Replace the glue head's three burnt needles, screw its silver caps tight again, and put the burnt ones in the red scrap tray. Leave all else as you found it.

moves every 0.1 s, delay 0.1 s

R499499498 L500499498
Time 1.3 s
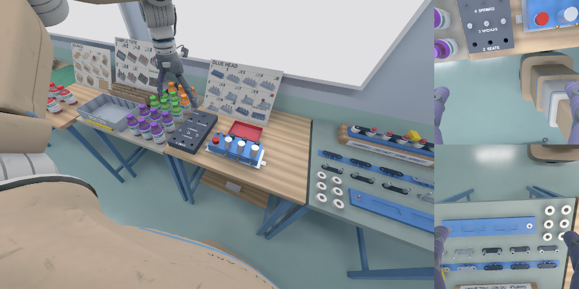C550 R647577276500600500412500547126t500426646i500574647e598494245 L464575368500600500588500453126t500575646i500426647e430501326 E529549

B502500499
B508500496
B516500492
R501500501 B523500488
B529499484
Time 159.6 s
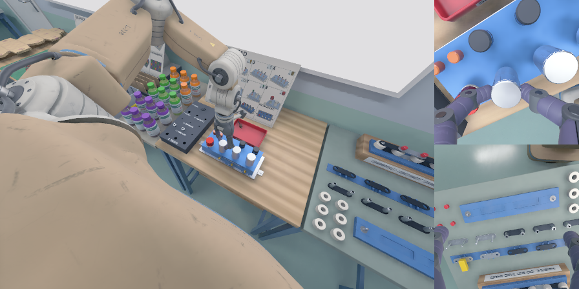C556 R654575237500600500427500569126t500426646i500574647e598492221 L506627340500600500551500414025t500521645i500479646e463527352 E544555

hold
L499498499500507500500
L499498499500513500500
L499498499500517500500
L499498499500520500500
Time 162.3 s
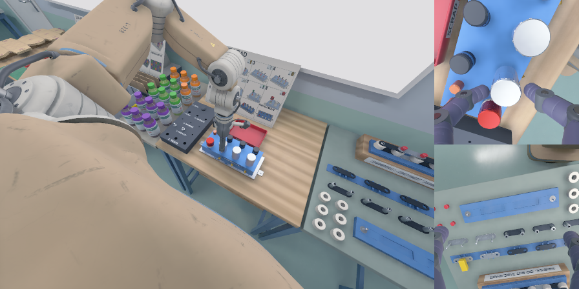C556 R654576237500600500427500569126t500426646i500574647e598492221 L505627339500600500491500400041t500529645i500471646e463525352 E544555

hold
L499497499
Lt500501500
hold
hold
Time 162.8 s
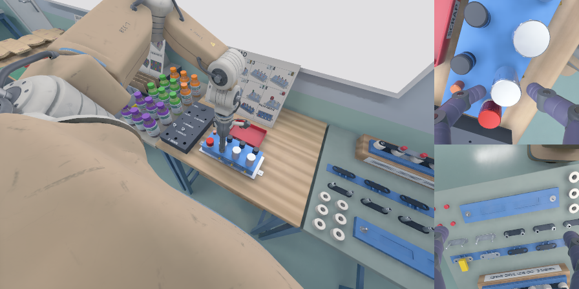C556 R654576237500600500427500569126t500426646i500574647e598492221 L505627339500600500491500400045t500531646i500469646e463525352 E544555

L500493499500501500500
L500487499500502500500
L500483498500502500500
L501483497500502500500
L508486494500503500500
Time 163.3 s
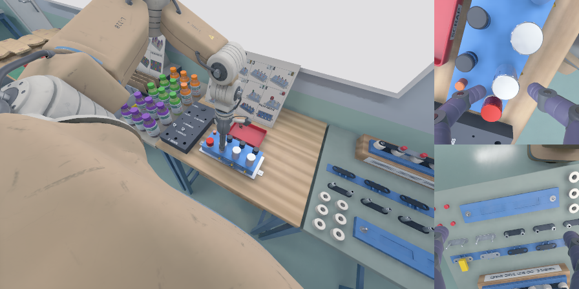C556 R654576237500600500427500569126t500426646i500574647e598492221 L506622339501600500488500401046t500532646i500469646e462522351 E544555

L514490490500504501500
L519494487500504501500
L521497486500503500500
L520501486500503500500
L517505488500503499500
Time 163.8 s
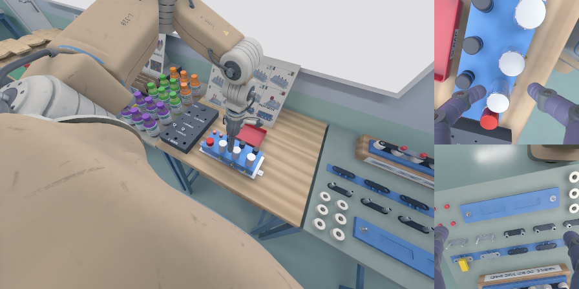C556 R654576237500600500427500569126t500426646i500574647e598492221 L514619334500600500483500402046t500532646i500469646e470520349 E544555

L511511492500503499500
L505515497500503500500e512509497
L500516499500503500500e508509498
L499512499
L499507499500501499500
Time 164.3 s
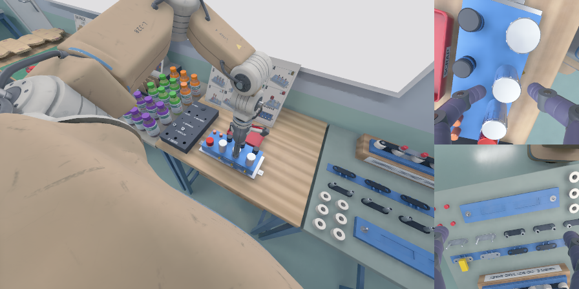C556 R654575237500600500427500569126t500426646i500574647e598492221 L519625332500600500478500403046t500532646i500469646e478523347 E544555

L499502499
hold
L499498499500500500500
hold
Lt500495500i500505500
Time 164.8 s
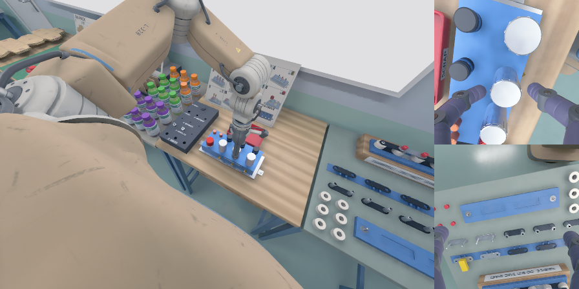C556 R654575237500600500427500569126t500426646i500574647e598492221 L519626331500600500477500403046t500532646i500469646e478524348 E544555

hold
Lt500495500i500505500
Lt500495500i500505500
Lt500495500i500505500
Lt500495500i500505500
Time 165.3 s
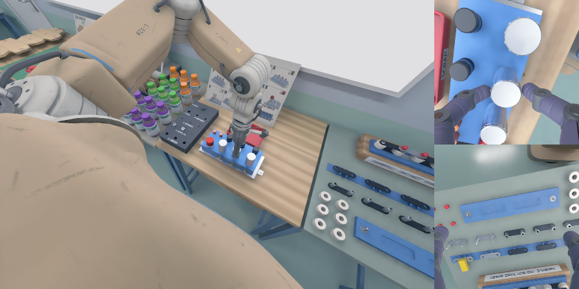C556 R654575237500600500427500569126t500426646i500574647e598492221 L519626332500600500477500403033t500524646i500475647e478524348 E544555

Lt500499500i500502500
Lt500485494i500522492
Lt500472487i500540479
Lt500464479i500550466
Lt500465480i500549467
Lt500464480i500549467
hold
Lt500465481
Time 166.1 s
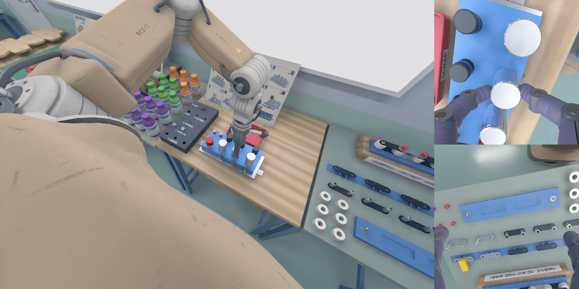C556 R654575237500600500427500569126t500426646i500574647e598492221 L519627331500600500477500403026t500520645i500478646e478524347 E544555

hold
L497498500500499500500
L497498500500491500500
L497498500500482500500
L498498500500474500500
L498498499500470500500
L497498499500467500500
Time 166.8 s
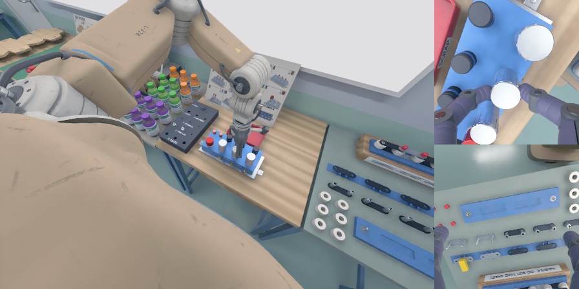C556 R654575237500600500427500569126t500426646i500574647e597492221 L519627331500600500502500400026t500520645i500478646e477525348 E544555

L497498500499465500500
L497498500499463500500
L497498499500461501500
L497498499500458501500
L497498498500456500500
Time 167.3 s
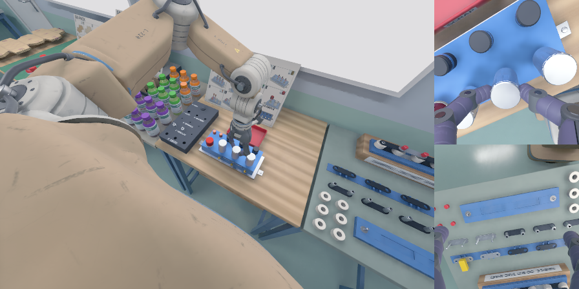C556 R654575237500600500427500569126t500426646i500574647e597492220 L519627332500600500561500420026t500520645i500478646e476528348 E544555

L498498498500454500500e500504501
L498498499500452500500e500503501
L498498499499450500500
L498498498500450500500
L498498498500449500500
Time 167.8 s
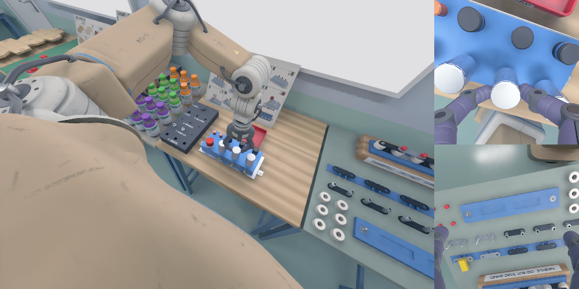C556 R654576237500600500427500569126t500426646i500574647e598492221 L519627332500600500600500491026t500520645i500478646e475531349 E544555

L499498498500447500500
L499498498500446499500
Re502503499 L499498498500445499500e500500500
L499498498500445499500e501496499
L499498498500444500500e502500499
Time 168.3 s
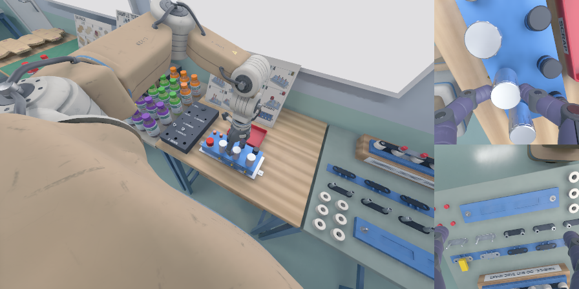C556 R654575237500600500427500569126t500426646i500574647e598492221 L518627332500600500567500574025t500520645i500478646e474534350 E544555

Re503502500 L500498498500445500500e501502500
L500498498500445500500e503498499
L500498498500446499500e501498499
Re503502499 L501498499500446499500e500502500
L501498499500447500500e502500500
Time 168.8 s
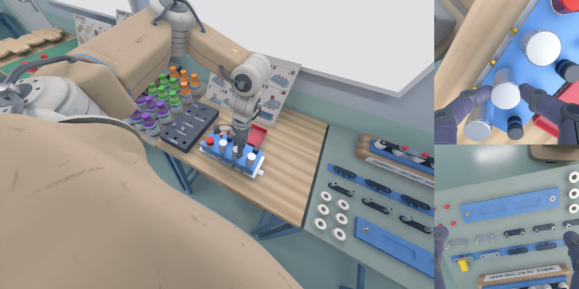C556 R654574237500600500427500569126t500426646i500574647e598491220 L518626332500600500478500598025t500520645i500478646e474532350 E544555

L501498499500449500500e503497500
Re503502501 L501498499500450499500e501500500
L501498500500451499500
L501498500500453500500e501502500
L500498500501455500500e503496499
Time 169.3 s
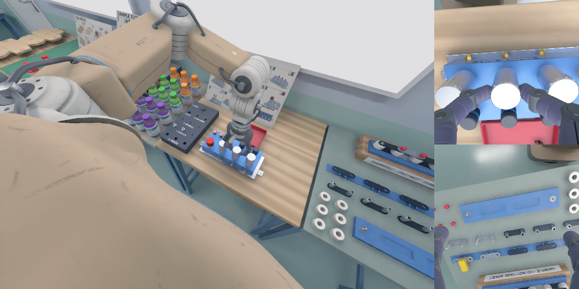C556 R654576237500600500427500569126t500426646i500574647e598492221 L518627331500600500411500546025t500520645i500478646e474534350 E544555

L500498500501457500500e502497500
L500498501500460500500e500502500
L500498501500462500500e500504501
L499498501500464500500e500504501
L499498501501467500500
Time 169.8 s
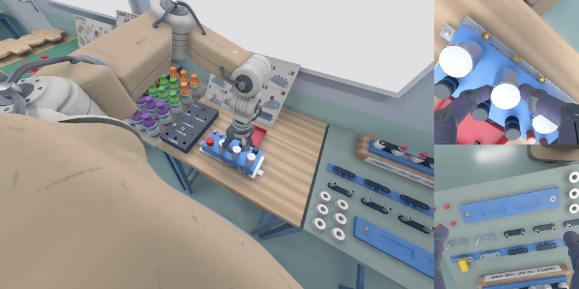C556 R654575237500600500427500569126t500426646i500574647e598492221 L518627331500600500403500477025t500520645i500478646e474534350 E544555

L499498501501469500500
L499498501501472500500
L498498501500476500500
L498498501500485500500
hold
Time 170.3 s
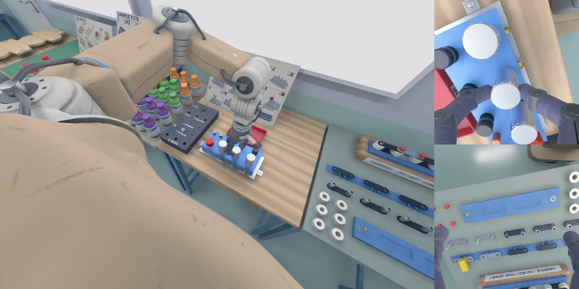C556 R654577237500600500427500569126t500426646i500574647e598492221 L519628331500600500425500434025t500520645i500478646e474537350 E544555

hold
Lt500473487i500540478
Lt500490497i500515495
Lt500501500i500499500e502496500
Lt500503500i500497500
Lt500504500i500497500
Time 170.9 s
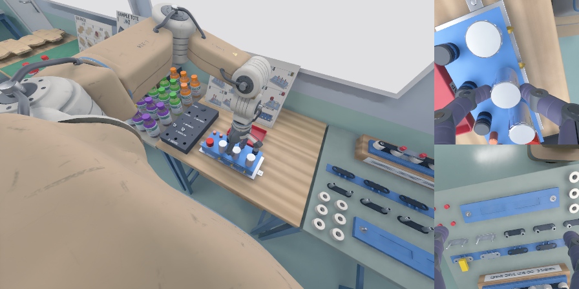C556 R654576237500600500427500569126t500426646i500574647e598492221 L519627331500600500426500433030t500523646i500476646e474536350 E544555

Li500498500
hold
Lt500502500i500499500
Li500499500
Lt500502500
L499499500500501499500i500499500e501494499
L499499500500509499500e502494500
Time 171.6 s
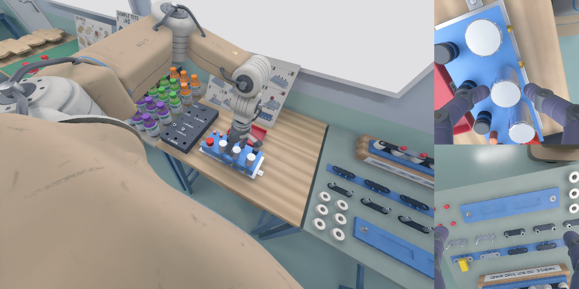C556 R654576237500600500427500569126t500426646i500574647e598492221 L518627331500600500426500433038t500528646i500473646e474536350 E544555

L499499500500519500500
L498499499500525500500
L499498499500528500500
L499498499500532500500
L499499500500534500500
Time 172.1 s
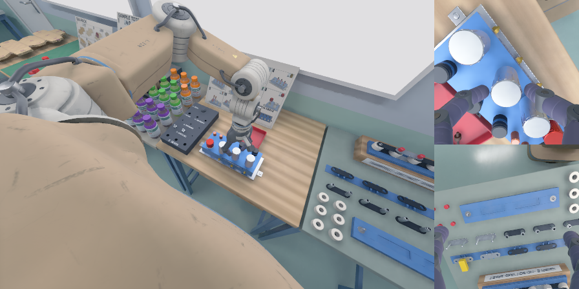C556 R654578237500600500427500569126t500426646i500574647e598493222 L518629332500600500407500464039t500528646i500472646e474536350 E544555

L499499500500537500500
L499499499500539500500e504493498
L500499499500541500500e504495498
L499498499500543500500e502498499
L499498499500545500500e502498499
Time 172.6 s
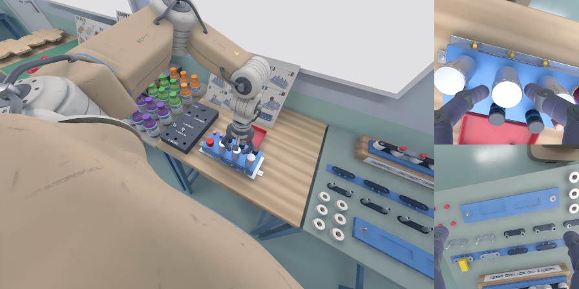C556 R654576237500600500427500569126t500426646i500574647e598492221 L518627332500600500408500539039t500528646i500472646e475531349 E544555

L499499500500546500500e504495498
L499499499500549500500e504494498
L500498500500551500500e504493498
L499499499500552500500e504494498
L499499499500553500500e504493498
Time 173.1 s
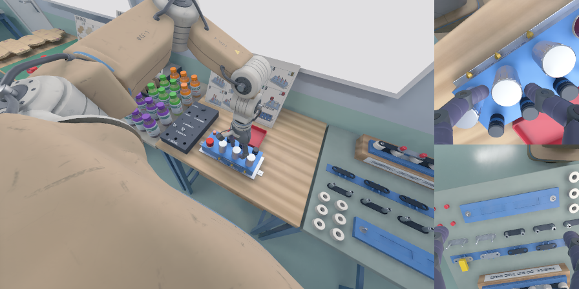C556 R654576237500600500427500569126t500426646i500574647e598492221 L519627332500600500461500592039t500528646i500472646e476529349 E544555

L499498499500554500500e505492497
L498499500500554500500e504493497
L499499499500554500500e505493497
L499498499500554499500e505493497
L500498499500555499500e503494498
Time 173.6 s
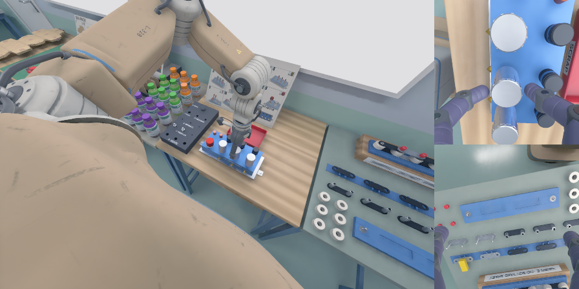C556 R654576237500600500427500569126t500426646i500574647e598493221 L519628332500600500553500585039t500528646i500472646e478525348 E544555

L499499499500555500500e503498498
L499499499500554500500e501504500
L499498500500554500500e500503501
L498499500500553500500
L499499499500551499500e500502500
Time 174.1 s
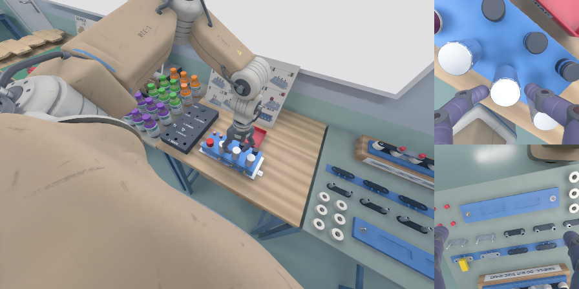C556 R654577237500600500427500569126t500426646i500574647e598493221 L519628332500600500600500506039t500528646i500472646e479525347 E544555

L499499499500550499500e500502500
L498499500500549500500
L498499500501547500500e501502500
L499499499500545500500e500504501
L499499499500542500500
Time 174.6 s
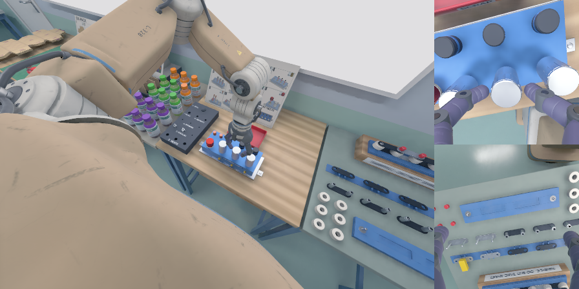C556 R654577237500600500427500569126t500426646i500574647e598492221 L519628332500600500569500428039t500528646i500472646e479524347 E544555

L499498499500540500500
L498499499500539500500e500500500
L498498499500536500500e498503501
L498499500500533500500
L499499500500530500500
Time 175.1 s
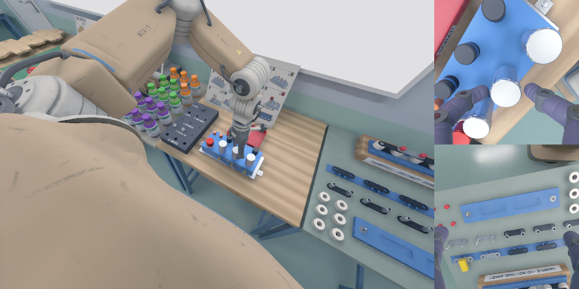C556 R654576237500600500427500569126t500426646i500574647e598492221 L519627332500600500508500400039t500528646i500472646e478524347 E544555

L499499499500527500500
L499499499500524500500
L499499499500515500500
hold
hold
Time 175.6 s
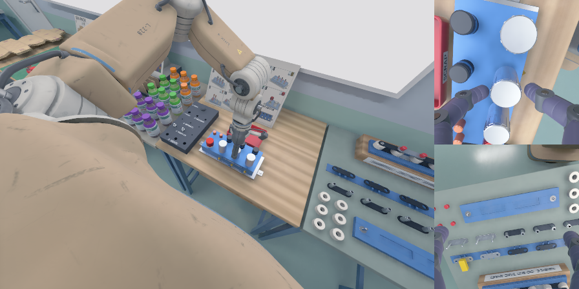C556 R654576237500600500427500569126t500426646i500574647e598492221 L519627332500600500470500405039t500528646i500472646e479523347 E544555

Lt500496500i500504500
hold
Lt500496500i500504500
Lt500496500i500504500
Lt500496500i500499500
Lt500494498i500510497
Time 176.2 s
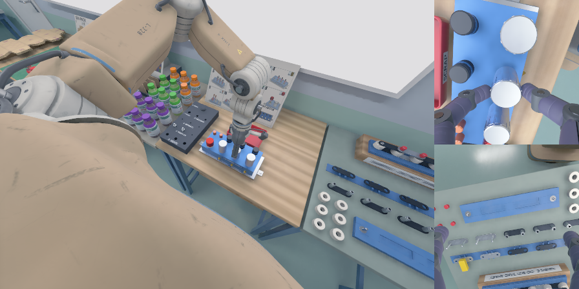C556 R654576237500600500427500569126t500426646i500574647e598492221 L519627332500600500471500404031t500523646i500476647e479523347 E544555

Lt500481492i500531487
Lt500469484i500546473
Lt500466481i500549468
Lt500465481i500549468
hold
hold
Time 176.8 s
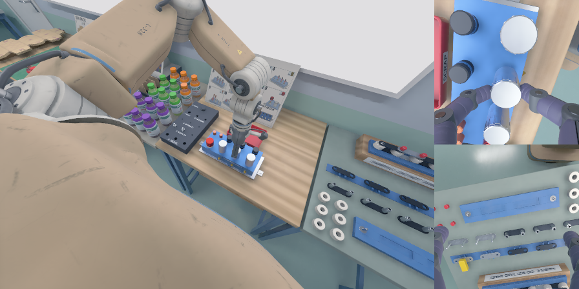C556 R654576237500600500427500569126t500426646i500574647e598492221 L519628332500600500471500404026t500521645i500478646e479523347 E544555

L499498499500491500500
L499498499500481500500
L499498499500474499500
L499498499500471499500
L499498499500469500500
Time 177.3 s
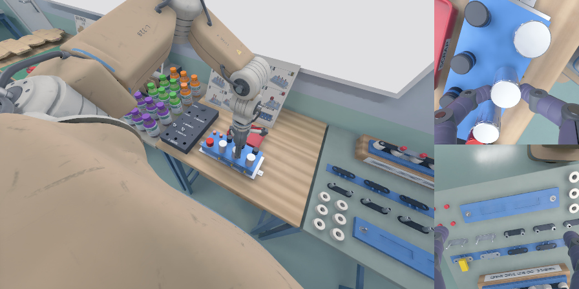C556 R654576237500600500427500569126t500426646i500574647e598492221 L519628332500600500497500400026t500521645i500478646e478524347 E544555

L499498499500466500500
L499498499500463500500
L499498499500462500500
L499498499500459500500e500503501
L499497499500457500500
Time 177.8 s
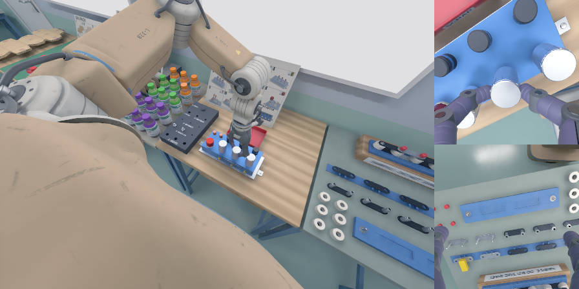C556 R654576237500600500427500569126t500426646i500574647e598492221 L519628332500600500557500418026t500521645i500478646e477527348 E544555

L499497499500455500500
L499497499500453499500
L499498499500451499500
L499498499500450500500
L499498499500448500500
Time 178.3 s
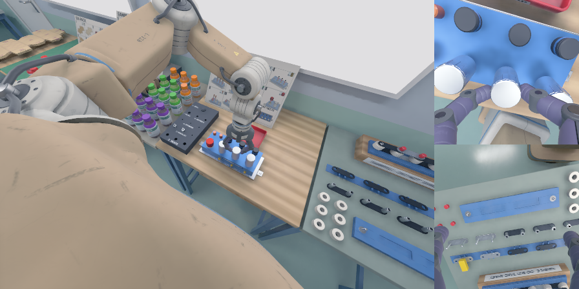C556 R654577237500600500427500569126t500426646i500574647e598492221 L519628332500600500599500485026t500521645i500478646e476531349 E544555

L499498499500446500500e500505500
L499498499500447500500
L499498499500445500500
L499498499500444500500
L499498499500445500500e500504501
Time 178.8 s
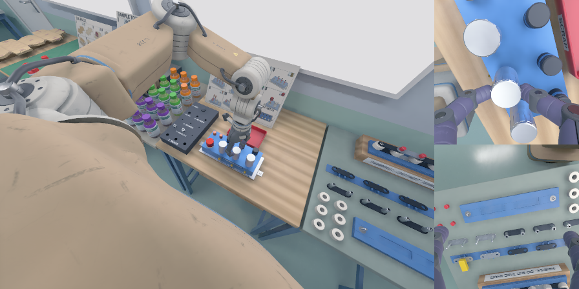C556 R654577237500600500427500569126t500426646i500574647e598492221 L518628332500600500563500578026t500521645i500479646e474535350 E544555

L499498499500444500500e502496499
L499498499500446500500e501498500
L499498499500446500500e500503500
L498497499500447500500e500498500
L498498499500448500500e501496500
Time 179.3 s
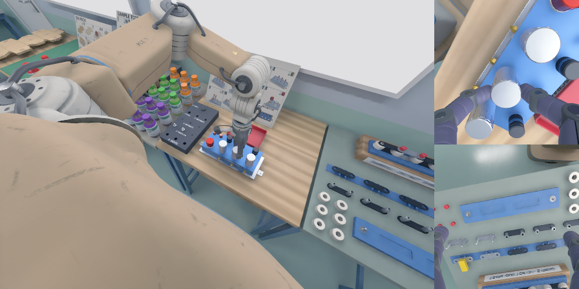C556 R654577237500600500427500569126t500426646i500574647e598493221 L518628332500600500480500598025t500521645i500479646e474535350 E544555

L498497499501449500500
L499497499500450500500
Re503502499 L499498500500451500500e502499499
L499498499500453500500e503495499
L499497499500455500500
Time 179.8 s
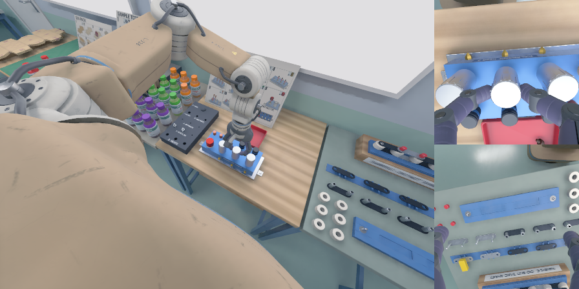C556 R654576237500600500427500569126t500426646i500574647e598492221 L518628332500600500412500547025t500521645i500478646e474534350 E544555

L499497499500458500500
L499498500500460500500e501500500
L499498500500462500500e503495498
L499498499500463500500e502497500
L499498499500466500500e501501500
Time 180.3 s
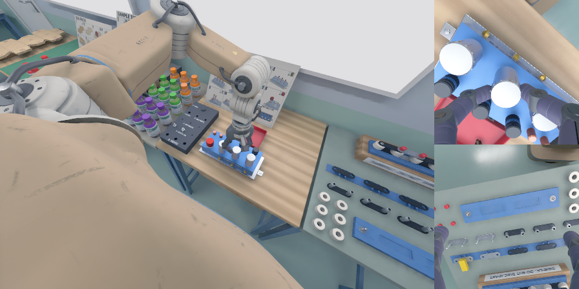C556 R654576237500600500427500569126t500426646i500574647e598492221 L518627332500600500403500477025t500521645i500479646e474534350 E544555

L499498499500469500500
L499498499500472500500
L499498499500477500500
L498498499500485500500
hold
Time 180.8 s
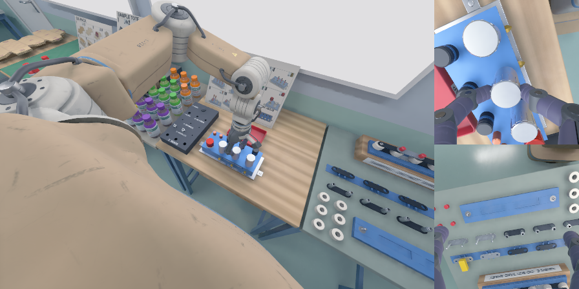C556 R654577237500600500427500569126t500426646i500574647e598492221 L518628331500600500425500434025t500521645i500479646e474536350 E544555

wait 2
Lt500482493i500528488
Lt500501500i500501500
Lt500502500i500498500
Lt500504500i500497500
Li500498500
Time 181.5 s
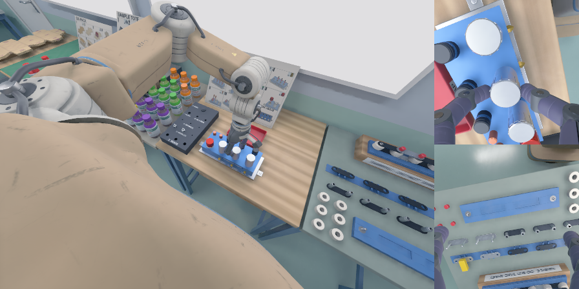C556 R654577237500600500427500569126t500426646i500574647e598492221 L518628331500600500426500432031t500523645i500475646e474536350 E544555

hold
hold
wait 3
L500499500500505500500
L500499500500514500500
L499498499500522500500t500501500i500499500
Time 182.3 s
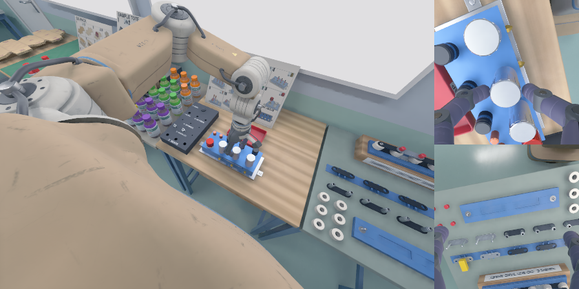C556 R654577237500600500427500569126t500426646i500574647e598493221 L518628332500600500423500436035t500525645i500474646e474536350 E544555

L499498499501527500500t500502500
L499498499500530499500t500502501i500498500
L499499500500533500500t500502501e502494500
L499499500500535500500e503493499
L499499500500538500500e504494498
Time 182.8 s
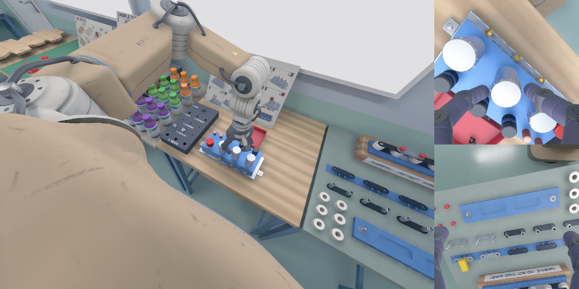C556 R654577237500600500427500569126t500426646i500574647e598492221 L518628332500600500402500482039t500528646i500472646e474534350 E544555

L499498499500540500500
L499499499500542500500
L499499499500545500500
L499498499500546500500
L499498499500548500500e505492497
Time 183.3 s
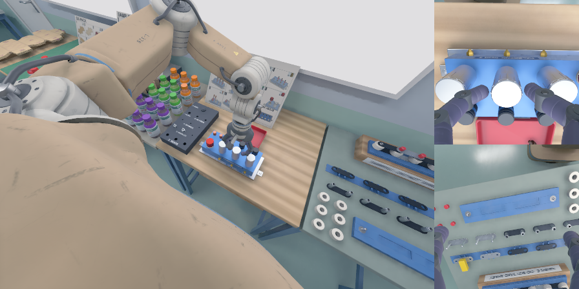C556 R654577237500600500427500569126t500426646i500574647e598493221 L518628332500600500415500553040t500528646i500472646e475532349 E544555

L500499499500550500500e505491497
L499499500500551500500e505492497
L499499500500552500500
L499499500500552500500
L499499499500554500500
